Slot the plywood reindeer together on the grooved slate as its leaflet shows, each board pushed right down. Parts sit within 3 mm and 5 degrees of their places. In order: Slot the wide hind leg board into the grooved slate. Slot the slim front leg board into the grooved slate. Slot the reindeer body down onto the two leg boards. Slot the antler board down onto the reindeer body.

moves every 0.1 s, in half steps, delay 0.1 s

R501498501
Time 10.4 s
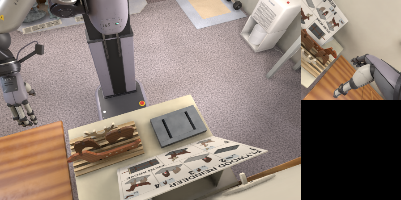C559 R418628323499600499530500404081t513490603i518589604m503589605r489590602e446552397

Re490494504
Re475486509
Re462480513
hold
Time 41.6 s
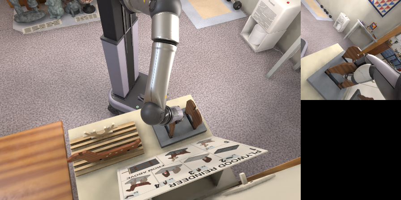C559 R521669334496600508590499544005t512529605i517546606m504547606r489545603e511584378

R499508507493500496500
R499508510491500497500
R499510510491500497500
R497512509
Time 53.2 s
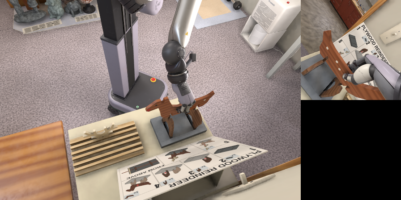C559 R532649338498600500548501412005t513528605i518545606m503545605r489542603e533564417

R503520503
R501528504
R499534504500498500500
R499534504
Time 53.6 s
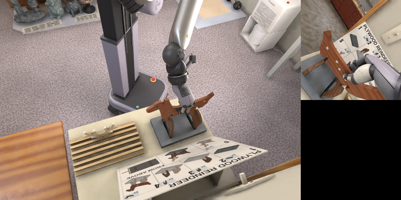C559 R533652338497600499549501413005t513528605i518545606m503545605r489542603e534566416

R499528504
R500522503
R500518503
R500516503
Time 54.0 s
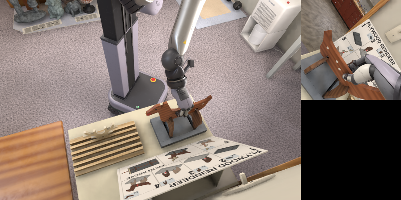C559 R532657339497600499549501413005t513528605i518546606m503545605r489542603e535568414

hold
hold
R500500503
hold
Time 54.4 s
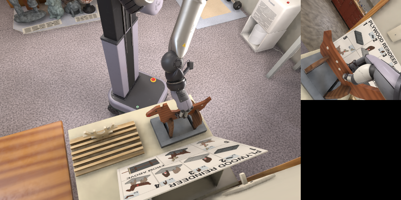C559 R533659339497600499550501413005t513528605i518546606m503545605r489542603e536569413

hold
R501504501
R500512500501500501500
R500520500
R500522500
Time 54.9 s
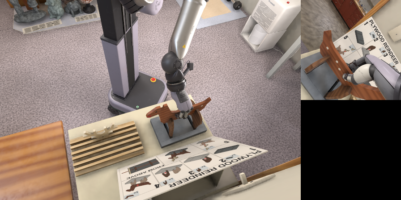C559 R533661338497600500550501413005t513528605i518546606m503545605r489542603e536570412

R500516500
R501512501t498510497i499494498
R500504503500500500500t499503499i500498499m501500500r500499499
R500498503t500499500i500501500m500501500r500501500
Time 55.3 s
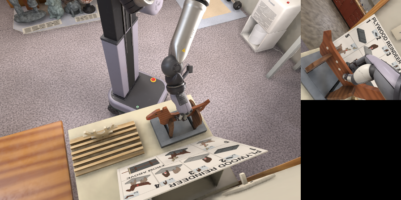C559 R533664338497600500550502413005t513528605i518546606m503545605r489542603e537572410

Rt500498500i500502500m500503500r500502500
R500494503t500497500i500503500m499504500r500504500
R500480503t500496500i500504500m500505500r500505500
R499462501t500492499i500512499m500511500r500515500
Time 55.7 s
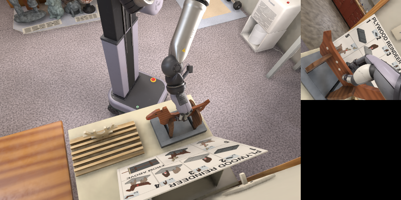C559 R533663338497600500549502413011t513525605i518548606m503548605r489545602e537572410

R497432500t500495499r500512500
R493408502500502500500i499507500
R480388500500504500500r500504500e469450543
R463380498t500501500e469454540
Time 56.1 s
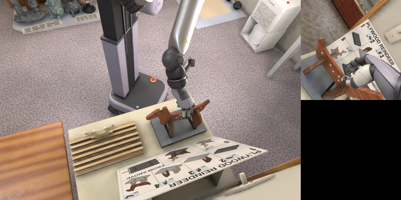C559 R532653338497600500549502413027t513519604i518559605m503558605r489558603e534567414

R436390491499506499500m500500501
R412406487499506499500
R388436483499508499500
R374464480
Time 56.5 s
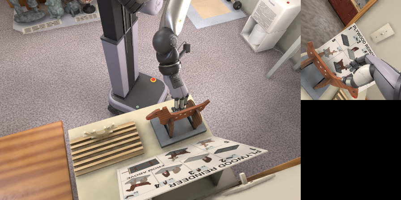C559 R522636336497600500547501412026t513520604i517559606m503558606r489559603e528559418

R364490479500506500500
R363510478500506500500
R364526479500508500500
R370540479500508500500e418496426
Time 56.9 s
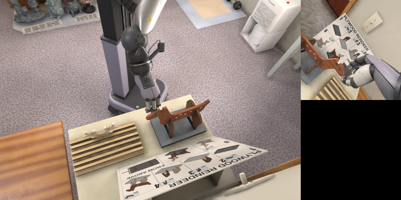C559 R501634333498600500544501410026t513520604i517559606m503558606r489559603e519555411

R374550480499508499500
R378558479499508499500
R379564478
R381570476500506500500
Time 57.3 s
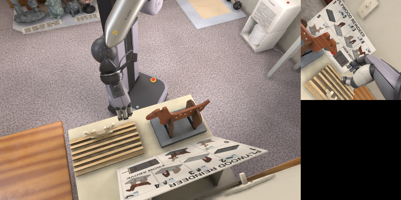C559 R480642329499600499540500408026t513520604i517559606m503558606r489560603e505555399

R384576479500506500500e424552420
R388580483500506500500e434564422
R401580487e438566432
R415578490497504500500
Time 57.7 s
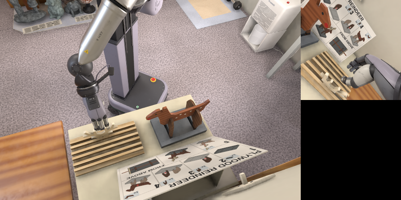C559 R462654325500600500537500407026t513520604i517559606m503558606r489560603e492562386

R438566492
R460552495
R480532497
hold
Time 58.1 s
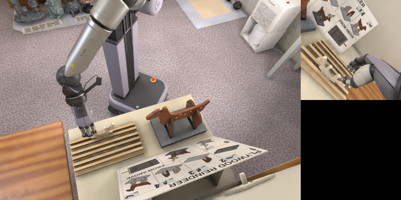C559 R452665324500600499536499407026t513520604i517559606m503558606r489560603e483571379

R499504501
hold
hold
R501512501
R501528501
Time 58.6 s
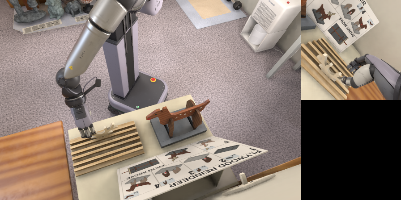C559 R451666324500600499536499407026t513520604i517559606m503558606r489560603e482573378

R503552503
R504566501
R503564500
R501550499t500504500i500494499m500495499r500495500
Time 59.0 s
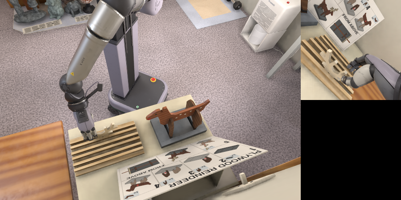C559 R451675324500600499536499407026t513520604i517559606m503558606r489560603e480576376

R500534500m500494499r500494500
R500520503t500504500i500494500r500494499
Rt500504500i500496500m500495500r500494499
Ri500496500r500494500
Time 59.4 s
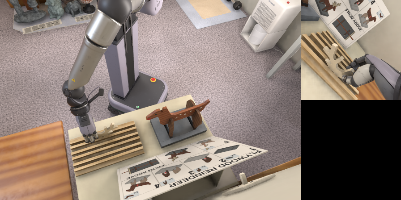C559 R451680323500600499536499407016t513524604i517553605m503553605r489553602e477580374

Rt499504500i500495500m500496500
R501498501t499504500i500496500m500495500r500495500
Rt500504500i500495500r500494500
R500496500t500499500i500495500m500495500r501494500
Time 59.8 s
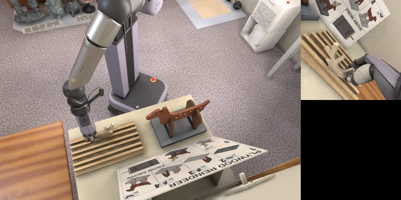C559 R451681323500600499536499407007t512528605i517548605m503548605r489547602e477581374

Rm500501500r501499500
R500496500t500507498i500498499m500500499r501498499
R500488503501500501500t501512497i500498498m500499499r500498499
R500476503r500498499
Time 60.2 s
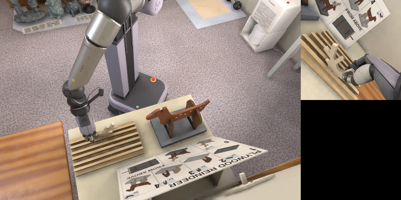C559 R451681323500600499536499407007t513526605i518545606m503546605r490545603e477581374

R500460503t501509498
R500450500t500508498
R500452500e512474514
R501460501i500496499
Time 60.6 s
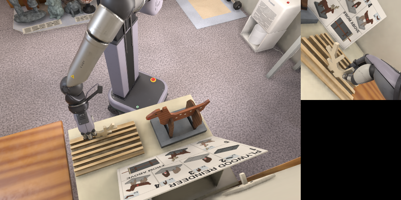C559 R451675323499600499536500407005t513529605i518547605m503546605r489544602e479578375

R501474501
hold
hold
hold
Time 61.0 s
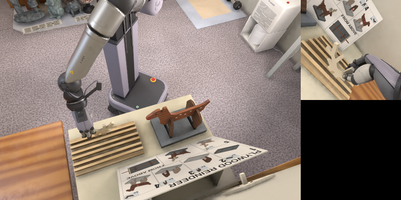C559 R451671323499600500536500407005t513529605i518547606m503546605r489544602e480575376

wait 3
R504498501
hold
hold
R501498501
hold
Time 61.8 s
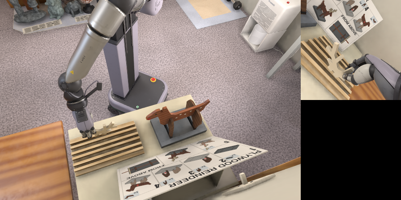C559 R451671323499600500536500407005t513529605i518547606m503546605r489544602e481575377

hold
R509486503500494500500
R518470504500486500500
R535454504500474500500
R550442504500464500500
R559438505501456499500
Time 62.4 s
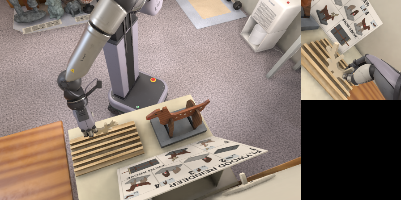C559 R453667323499600499542500409005t513529605i518547606m503546605r489544602e482573378

R564436506501452499500
R564438506503450497500
R562440505501448499500t498507498i499495498m501497499r500499500
R559444505504448499500
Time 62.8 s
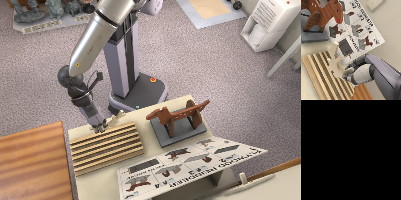C559 R461659324500600500560500420005t513529605i518547606m503546605r489544602e487569381

R557446505501448499500e509486511
R555448504503448497500
R555448504503448497500
R555450504503448497500
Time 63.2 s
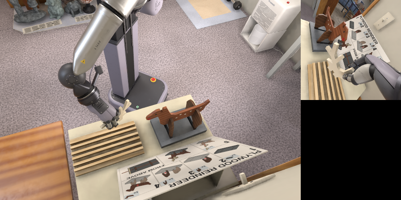C559 R471649324501600501583500444005t512528605i517546605m504545605r489544603e489566383

R555452504501448499500
R557454505501448499500
R557454505501448499500
R557454505501448496500
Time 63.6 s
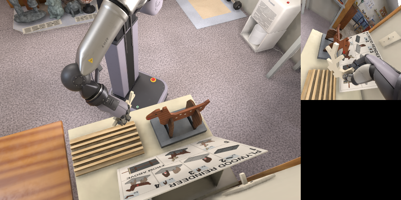C559 R480641324501600502595500470005t512528605i517546605m504545605r489544603e491566383

R558454506501448496500
R559452505501448496500
R564452503503448497500e503508494
R568452505501448496500
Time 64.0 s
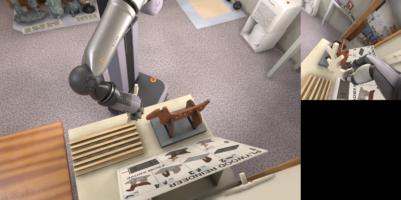C559 R488634324502600504600498499005t512528605i517546605m504545605r489544603e493566383

R569452503501448496500
R576452505501450496500
R581456506501452496500
R581466506501458496500
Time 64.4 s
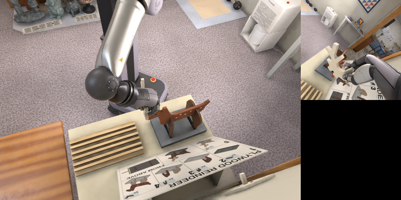C559 R499626324503600505596496527005t512528605i517546605m504545605r489544603e494568382

R575480506500466497500t500508498i500496499r500498499
R558500506501478499500
R540514505
R521516504
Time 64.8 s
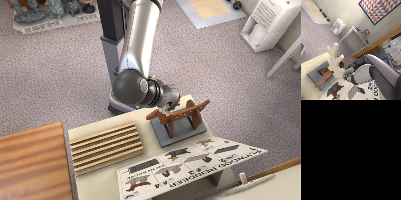C559 R511623324503600506588495547005t512528605i518547605m504545605r489544602e498571380

hold
hold
hold
hold
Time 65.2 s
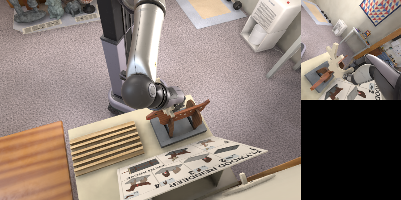C559 R514625324503600507588494548005t513528605i518547606m504545605r489544602e500572380

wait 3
R500498506
hold
hold
R500498503
hold
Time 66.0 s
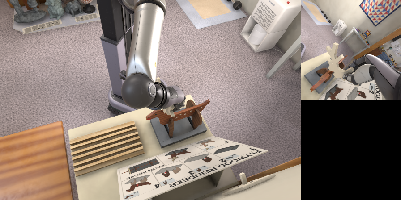C559 R514625325503600507588494548005t513528605i518547606m504545605r489544602e500572380

hold
R499504501500498503500
R497508500502498507500
R499516501502498507500
R499520501
R500522503
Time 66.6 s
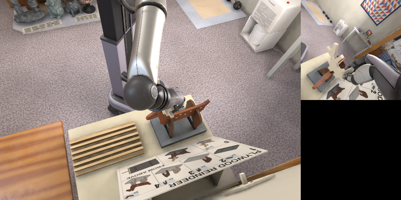C559 R513627324500600507587497549005t513528605i518547606m504545605r489544602e500573380

R500520503
R500518503
R500516503
R500514503
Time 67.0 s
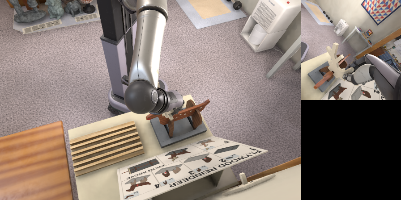C559 R513630324499600508587497549005t513528605i518547606m504545605r489544602e501574379

R499512504
hold
hold
hold
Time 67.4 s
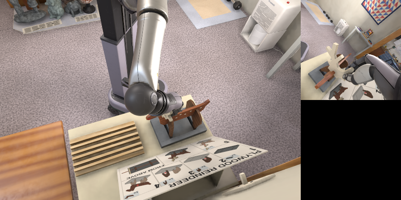C559 R513632325499600508587497549005t513528605i518547606m504545605r489544602e501575379

hold
R501506501
R501514501500500503500
R501514501
R501510501t500506498i500497499m500499499r500499500
Rt500502500i500499500r500499500
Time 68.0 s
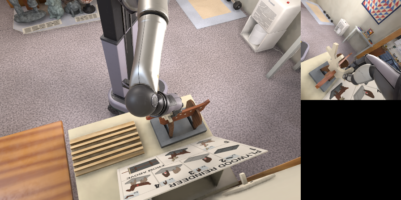C559 R513634324499600508587497549005t513528605i518547606m504545605r489544602e502575379

R500500503t500499500i500501500m500501500r500501500
R500498503t500498500i500502500m500502500r500502500
R500494503t500497500i500504500m500504501r500504500
R501482501t500496500i500505500m500505500r500505500
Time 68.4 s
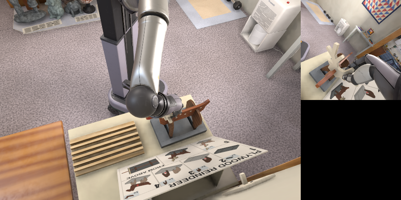C559 R513635324498600508587498549008t513526605i518548606m504546605r489545602e502576378

R503462503t500493499i500510499m500511500r500511500
R500436503i500508500e485482507
R499414507t500497499r500509500
R493408516t500499500
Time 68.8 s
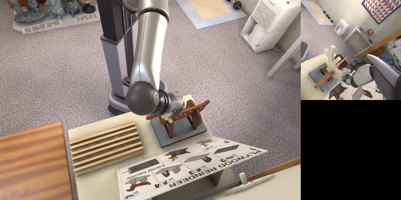C559 R514630324498600508587498549023t512521604i518556605m504556605r489554602e502574379

R486416534
R477436561
R469454587
R465466599r501500500
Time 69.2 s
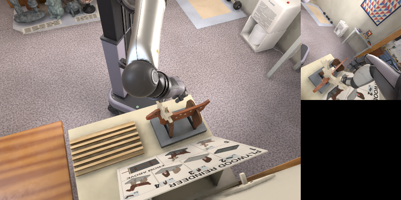C559 R512617328498600507587498549026t512519604i518558606m504559605r489559602e500567384

R465474599
R470482582
R477490561m499500500
R486496537e495480528
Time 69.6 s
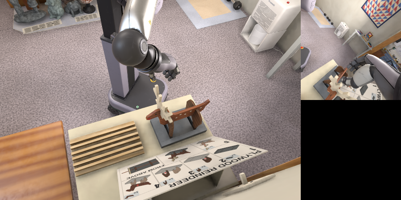C559 R507612343498600507587498549026t512519604i518558606m504559605r490559602e502556397

hold
hold
R501498504
hold
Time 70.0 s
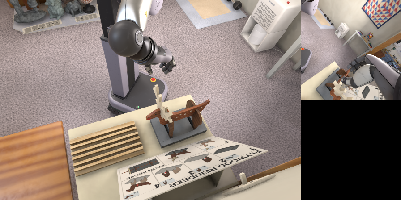C559 R505612348498600508587498549026t512519604i518558606m503558605r490559602e502553401

hold
hold
hold
hold
